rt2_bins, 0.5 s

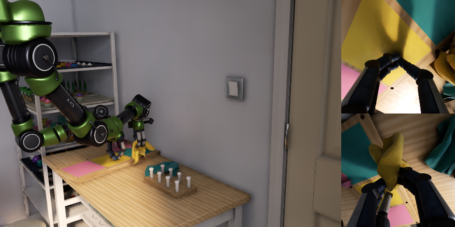R 635 80 874, 7 0 -100, -15 -99 -1, 0, tips 0 -11 147, 12 1 144, -12 -2 142. L 541 154 815, 0 0 -100, 70 -71 0, 0, tips 0 6 145, 12 -4 147, -12 -5 147. Base. Camera -204 -1303 1383, 59 78 -21, 80 -60 -3

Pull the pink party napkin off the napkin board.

0 128 128 128 128 128 128 255 128 128 128 128 128 128 128 128 128 128 128 118 128 128 128 255 128 108 114 128 143 118 128 145 117 128 128 128
